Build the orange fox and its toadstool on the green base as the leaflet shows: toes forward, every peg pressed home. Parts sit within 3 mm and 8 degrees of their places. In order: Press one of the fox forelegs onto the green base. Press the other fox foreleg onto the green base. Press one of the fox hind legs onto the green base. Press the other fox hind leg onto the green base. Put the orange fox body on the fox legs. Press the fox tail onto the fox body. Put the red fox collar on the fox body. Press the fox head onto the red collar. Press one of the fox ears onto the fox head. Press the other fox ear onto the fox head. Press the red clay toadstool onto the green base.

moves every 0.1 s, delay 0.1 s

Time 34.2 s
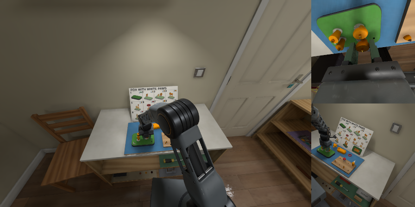C542 R483673352500600501600500507032e514562301

R500508500
R500509500
R501509500
R501505500
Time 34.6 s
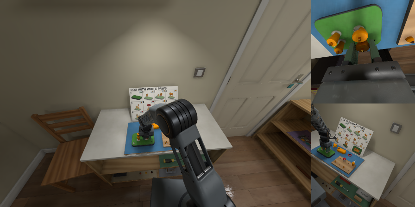C542 R483676352500600501600500506032e514563302

hold
hold
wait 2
R500500500500500500500
hold
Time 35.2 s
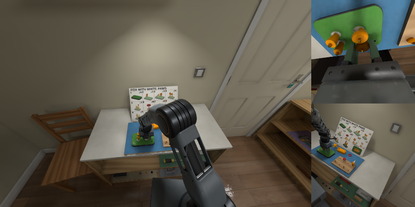C542 R483677352500600502600500506032e513563302

hold
hold
R500500501500500500514
R500500501500500500510
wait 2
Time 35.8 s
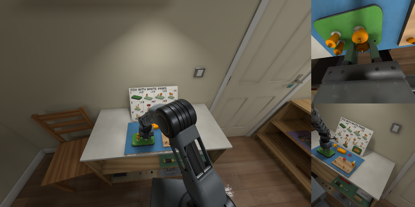C542 R483677352500600502600500506040e514563302

hold
hold
hold
hold
R501488499
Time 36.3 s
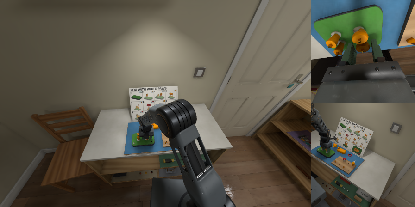C542 R483677352500600502600500506042e513563302

R502476501499502500500
R507473511499514500500
R512479523500527500524
R517489534500538500500
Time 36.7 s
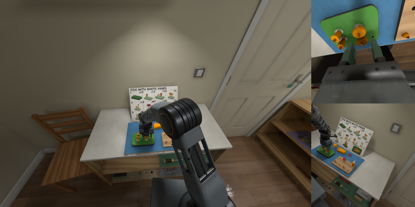C542 R484669354500600501600500498042e516560300

R520497539500545500500
R521504541499548500500
R521506541499548500500
R521510539500547500500
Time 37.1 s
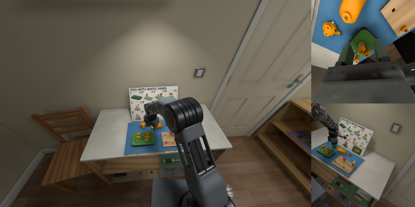C542 R494667372500600500573500431064e521567310

R519514535500543500500
R513517525500530500500
R507516513501515500500
R502510504501506500500
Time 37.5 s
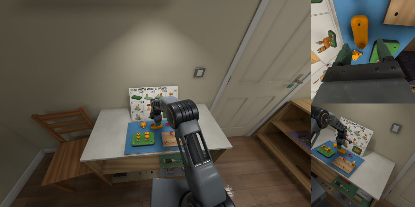C542 R501673385500600499528499404066e522576317

hold
hold
hold
hold
hold
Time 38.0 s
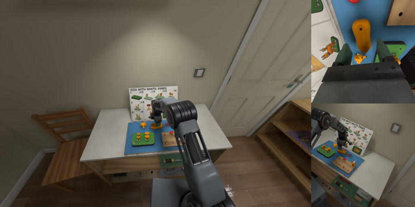C542 R502674385500600500525500403066e522577318

hold
R499509500500502499500
R498518500500505499500
R498523500500504500500
R499522500
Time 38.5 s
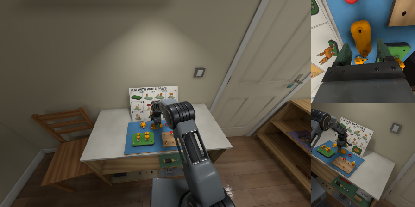C542 R501681385501600500520499402066e521580320

R500519500
R500514501
R500508500
hold
